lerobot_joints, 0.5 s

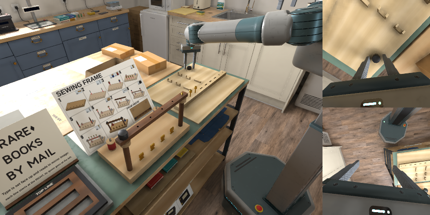R joints 111 56 -78 125 -63 107 -106, 438 -280 430, 0 0 -100, 0 100 0, 128. L joints 76 18 -92 57 82 -76 14, 750 160 29, 0 0 -100, 43 90 0, 50. Torso joints 823. Base. Camera -259 1015 679, 67 -41 -62, -53 -85 -2
{"right_j1.pos": 111.1, "right_j2.pos": 56.1, "right_j3.pos": -78.1, "right_j4.pos": 124.7, "right_j5.pos": -62.7, "right_j6.pos": 106.6, "right_j7.pos": -106.1, "right_grip.pos": 100, "left_j1.pos": 75.5, "left_j2.pos": 18.5, "left_j3.pos": -92.5, "left_j4.pos": 56.7, "left_j5.pos": 82.3, "left_j6.pos": -76.3, "left_j7.pos": 13.9, "left_grip.pos": 39, "t1.pos": 823.4, "forward.pos": 0.0, "left.pos": 0.0, "turn_left.pos": 0.0}

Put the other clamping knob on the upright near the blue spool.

{"right_j1.pos": 111.1, "right_j2.pos": 56.1, "right_j3.pos": -78.1, "right_j4.pos": 124.7, "right_j5.pos": -62.7, "right_j6.pos": 106.6, "right_j7.pos": -106.1, "right_grip.pos": 100, "left_j1.pos": 75.5, "left_j2.pos": 18.2, "left_j3.pos": -92.6, "left_j4.pos": 56.3, "left_j5.pos": 82.2, "left_j6.pos": -76.5, "left_j7.pos": 13.9, "left_grip.pos": 0, "t1.pos": 823.3, "forward.pos": 0.2, "left.pos": -0.1, "turn_left.pos": 0.0}
